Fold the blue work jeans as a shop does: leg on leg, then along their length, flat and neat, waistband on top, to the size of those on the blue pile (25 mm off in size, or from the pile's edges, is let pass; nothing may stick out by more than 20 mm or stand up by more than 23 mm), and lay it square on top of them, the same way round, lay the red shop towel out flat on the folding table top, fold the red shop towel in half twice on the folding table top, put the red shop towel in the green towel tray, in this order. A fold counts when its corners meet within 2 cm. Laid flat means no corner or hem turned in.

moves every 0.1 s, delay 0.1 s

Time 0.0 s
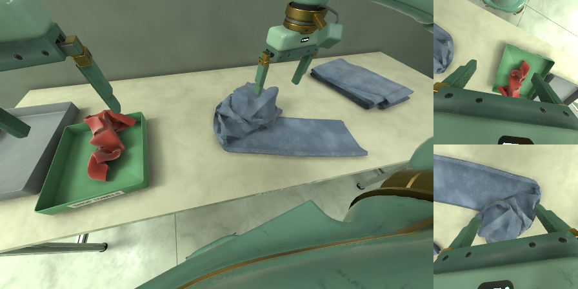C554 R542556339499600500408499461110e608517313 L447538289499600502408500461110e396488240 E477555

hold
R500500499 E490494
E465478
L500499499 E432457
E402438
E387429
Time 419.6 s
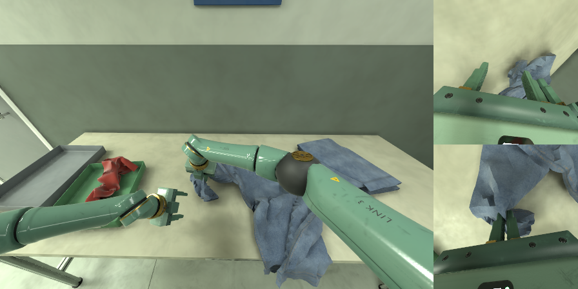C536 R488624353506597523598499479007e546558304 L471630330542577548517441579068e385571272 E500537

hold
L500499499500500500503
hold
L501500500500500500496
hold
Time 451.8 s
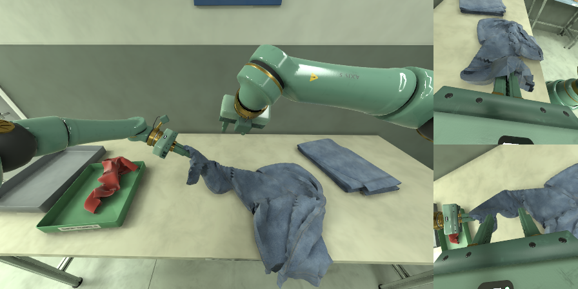C536 R516558345486582556598518499050e594522299 L476591354585552491488501401003e408535298 E500537

R517501493501494498500 L492489500501501507500
R516501493501494498500 L492488499501501507500
R516501492500494498500 L492486498501502507500
R517501492500493499500 L492485499501502507500
R518501493500493499500 L492484499501501508500
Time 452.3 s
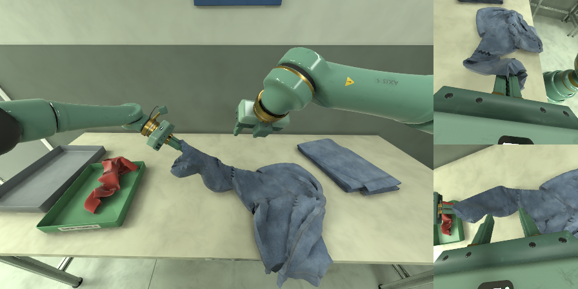C536 R525558342481581555598515511050e605524294 L472585354577563489486501401003e408526297 E500537

R518502493500494498500 L493483499501501508500
R518502493501494498500 L494482499501502507500
R519502493500494498500 L494483499501502507500
R520503492500494499500 L494482500501501507500
R519503492500494499500 L493481500502501507500
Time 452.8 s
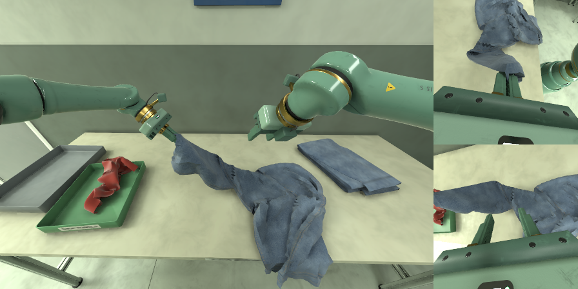C536 R535560338477582553597512522050e615527286 L468576354568573489484501401003e410517295 E500537

R519504491500494498500 L493479499502501507500
R520504491501493498500 L494478498501501508500
R521505491501493498500 L494478499501502508500
R522505492500494499500 L495478500501502507500
R517503494500495499500 L496484500501501505500
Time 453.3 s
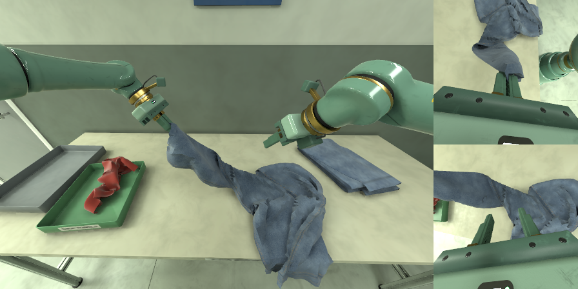C536 R546563334474582551594509534050e625531276 L464565354557581489481501402003e414508293 E500537

L497492500
R501500499 L498498500500500501500
hold
hold
hold
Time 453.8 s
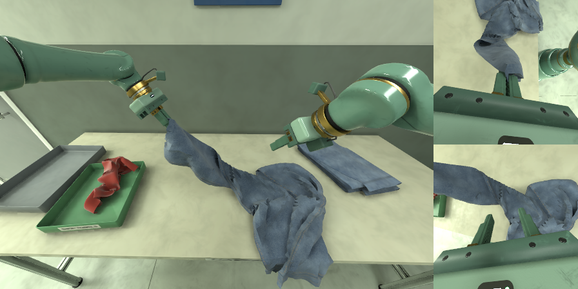C536 R548563334473582550593509536050e627532274 L464563354555583490481500402003e415507293 E500537

hold
L500499498
hold
hold
hold
hold
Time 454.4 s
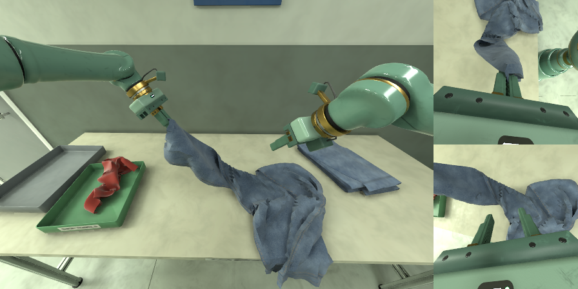C536 R548563334473582550593509536050e626532274 L464563354555583490481500402003e415507293 E500537

hold
hold
hold
hold
hold
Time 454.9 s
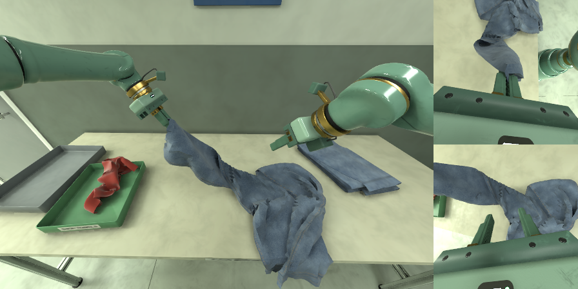C536 R548563334473582550593509536050e626532274 L464563354555583490481500402003e415507293 E500537

hold
hold
hold
hold
hold
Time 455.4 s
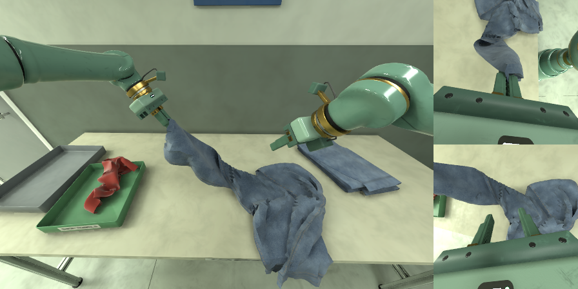C536 R548563334473582550593509536050e626532274 L464563354555583490481500402003e415507293 E500537

hold
hold
hold
hold
L497513498500501499500
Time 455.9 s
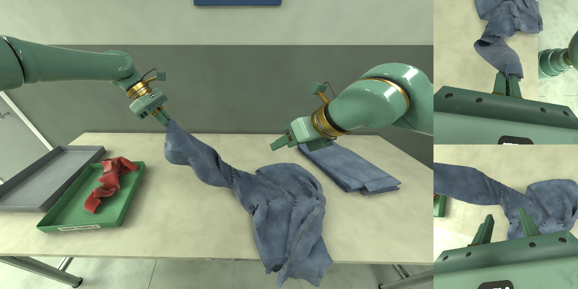C536 R548563334473582550593509536050e626532274 L464563354555583490481500402003e415507292 E500537

L495527498500502498500
L493533498499502498500
L492532498499501498500
L493531498500501498500
L493531497500502498500
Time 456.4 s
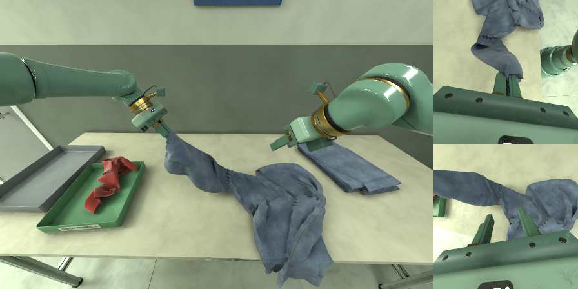C536 R548563334473582550593509536050e626532274 L461578353557581487478500402003e412514295 E500537

L493533497500502498500
L493534498500502498500
L492533498500502498500
L491532498
L491531497500501499500
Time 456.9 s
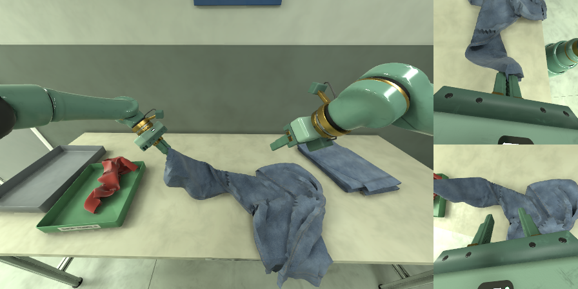C536 R548563334473582550593509536050e626532274 L457596352560579485475501403003e411525298 E500537

L491531497499502498500
L492532496
L492532496
L492532495
L492532495
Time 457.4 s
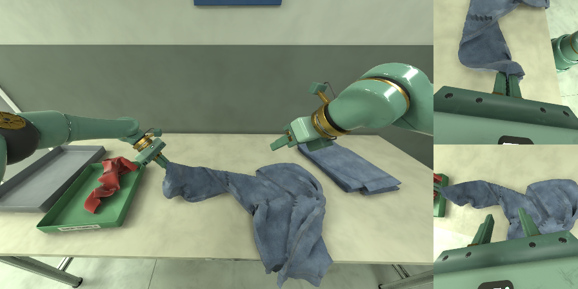C536 R548563334473582550593509536050e626532274 L453613351561577483473500404003e410536299 E500537

L491532496
L490531497
L490530496
L489530495
L489530496
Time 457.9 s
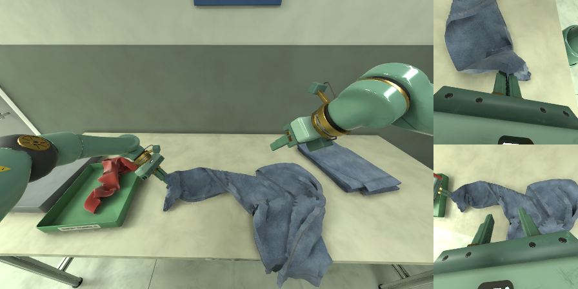C536 R548563334473582550593509536050e626532274 L448630349561577483473500404003e411549299 E500537

L489529496500500500519
L493519497
hold
L500500500
L500499500501500500522
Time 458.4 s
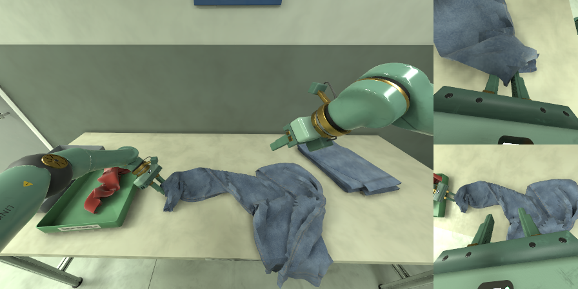C536 R548563334473582550593509536050e627532274 L444640347561577483473500404022e413556299 E500537

hold
hold
hold
L500499500500500500511
hold
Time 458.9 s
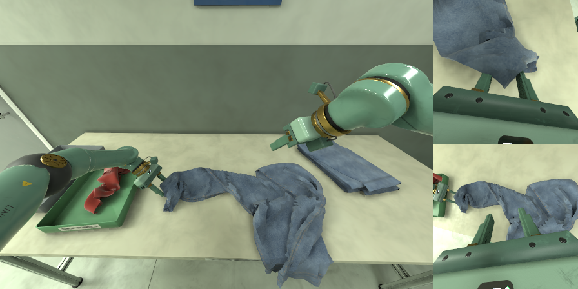C536 R548563334473582550593509536050e626532274 L444640347561577483473501404055e412556299 E500537

L500497499
L496483499
L491468500
L489464500
L491468499499499500500
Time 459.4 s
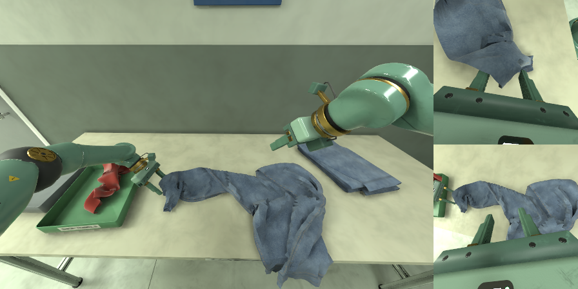C536 R548563334473582550593509536050e626532274 L442631348561577484473501404055e407547298 E500537

L495473499497496497500
L498476499495492493500
L501477498494489491500
L502476497494488491500
L503476496495489492500
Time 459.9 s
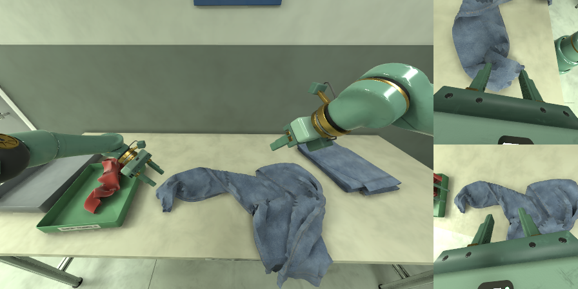C536 R548563334473582550593509536050e627532274 L440617347570570487486496401055e400540294 E500537

L503478495495489492500
L502480494494489492500
L502482492494489491500
L504484491494489491500
L505486490495489492500
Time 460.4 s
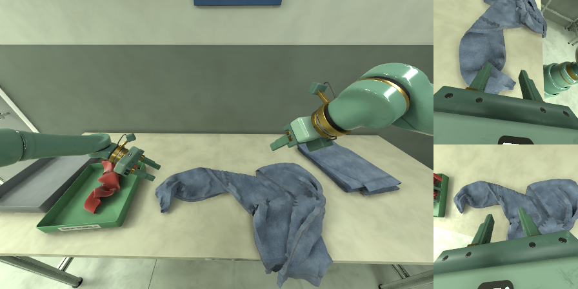C536 R548563334473582550593509536050e627532274 L442607344581558497505487401055e391535287 E500537

L505490489495489492500
L504494489495489492500
L503497493496493495500
hold
hold
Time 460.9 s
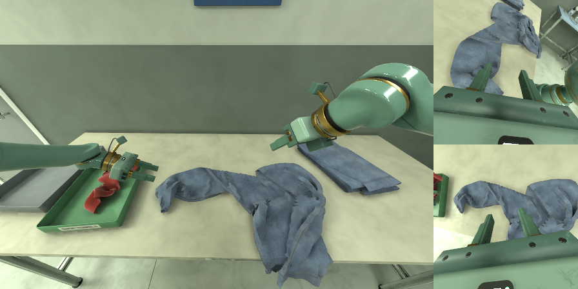C536 R548563334473582551593509536050e627532275 L445603339587548507520477405055e385534281 E500537

hold
hold
hold
L499500500
hold
hold
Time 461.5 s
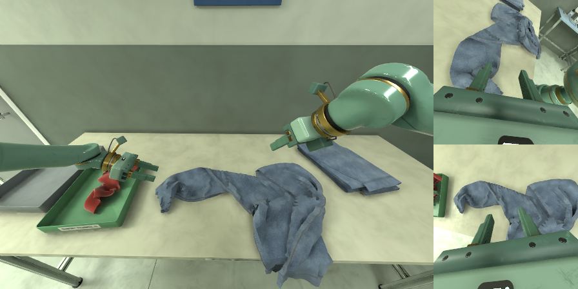C536 R548563334473582550593509536050e626532274 L445603339587548506519477405055e385534281 E500537

hold
L498503496498495498503
L495506493495489496505
L494507491493487495500
L494507491493487495503
L495507491493487496500
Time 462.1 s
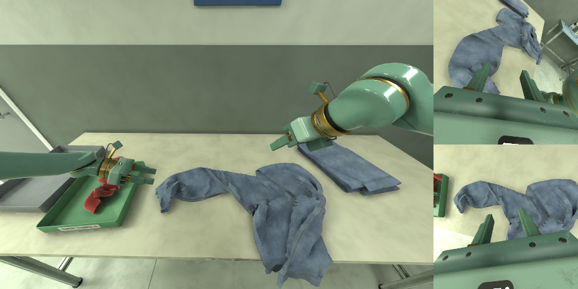C536 R548563334473582551593509536050e627532275 L443605337588544516532469410063e380536275 E500537

L495507491493487496503
L495507492493487495500
L494508492493487495503
L495508492493487496500
L495508491493487496500
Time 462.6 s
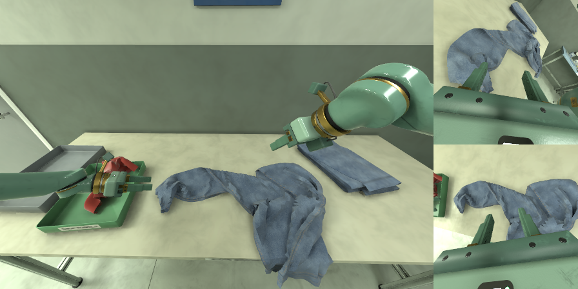C536 R548563334473582550593509536050e627532274 L441609333586540532548455425069e374539266 E500537

L495507491493486495500e488512478
L494507491493487495505
L493508491493487496500
L493508491493487496503
L494509491493487495500
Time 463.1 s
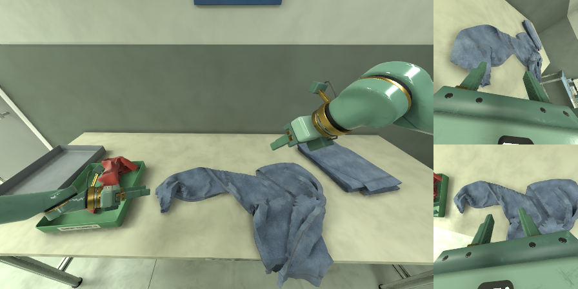C536 R548562333473582550593509536050e627531274 L439613328579538547560442446077e369544256 E500537

L494509491493487495503e494513479
L493509491493487496500
L492508490494486496500
L493508491494486495500
L492508492493487495505
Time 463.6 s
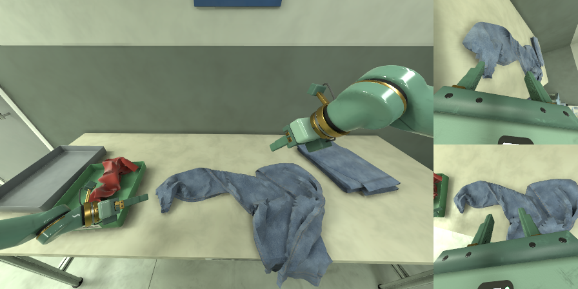C536 R548564334473582550593509536050e627532275 L435619325569538561565431470080e367550246 E500537

L492508491493487496500
L493507490493487496503
L493508489493487495500
L492508491494488496500
L494506494496492498500
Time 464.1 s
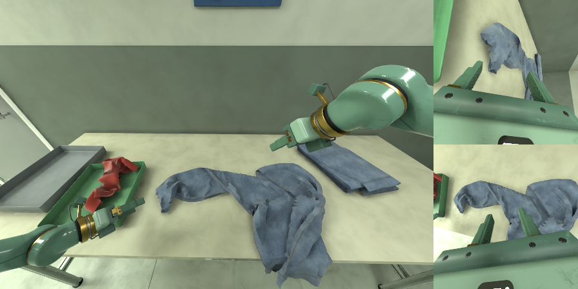C536 R548563334473582551593509536050e627532275 L431623320557542571563423495088e366551241 E500537

hold
hold
hold
hold
R487510501498499499504 L505494498500500497503
R474521503496498497500 L509488495499500495495
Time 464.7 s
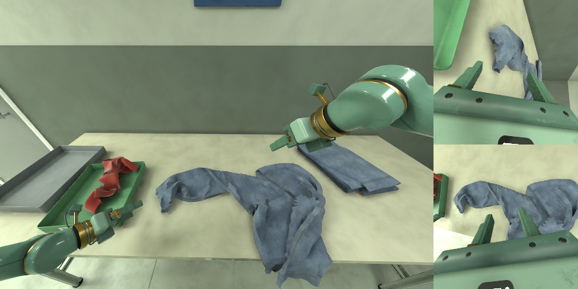C536 R548564334473582550593509536050e625532277 L431623319554543573562422499088e366551240 E500537

R469526505496498496500 L509487495499501495500
R469525505496498496500 L509486495499501495500
R469524502496497497500 L510486494499501494500
R469524499496497497500 L509486494498501494495
R470526500497498497504 L509486494499501495500
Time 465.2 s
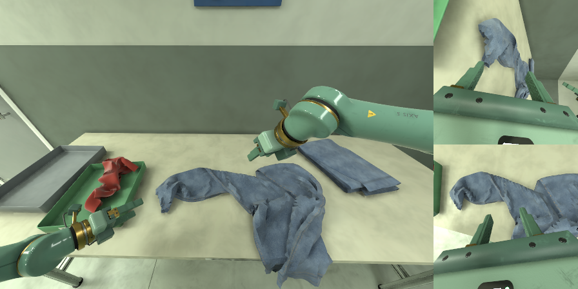C536 R531577336476588542592506540054e611534291 L436616316559538571554416501078e365549237 E500537

R471527501497498497500 L509486494499501495500
R471525502496497497500 L510487494499501494500
R470524503496497497500 L510488494499501494495
R470524502496498497500 L510487494499501494500
R470525500496498497500 L509486495498501495500
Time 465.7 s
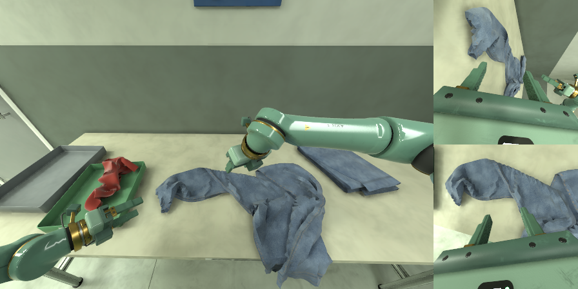C536 R515591337480592535590503543058e594539301 L440609314564534569545411502073e365548234 E500537

R470524500496498497500 L509486495499501495500
R469524500497497497505 L508486495499501494495
R470524501497497497500 L508486494499501494500
R471524502496497497500 L508486494499501495500
R472524503496498497500 L509486494499501495500
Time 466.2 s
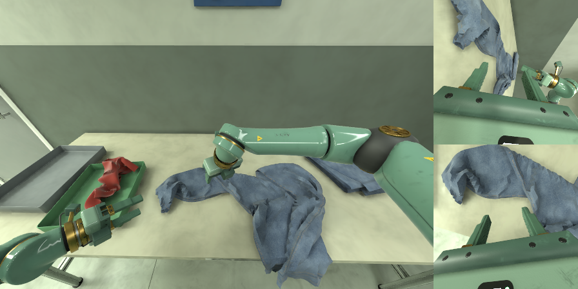C536 R499604337485595527588501547063e575545307 L444602311568529568536407503068e364546232 E500537

R473523503497498497500 L508487495499500495500
R482514502 L505492497499500496500
L502497499500500498503
R501499500500500500503
L501500500500500500497
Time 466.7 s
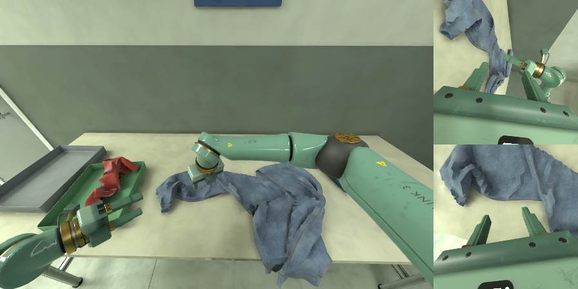C536 R490612338488597523587499549063e566549307 L447598309570525567530405504071e364546231 E500537

R500500500500500500495 L500500500
hold
hold
hold
hold
